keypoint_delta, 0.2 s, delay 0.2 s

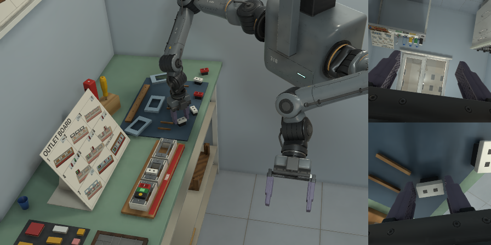R -109 1361 1754, 1 100 1, 86 -1 51, 50. L 204 983 879, -22 50 -84, 97 0 -26, 94. Base. Camera 1403, -4 62 78, 100 7 0

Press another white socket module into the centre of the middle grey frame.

R500497500516501509485501491 L500500500 B500500500
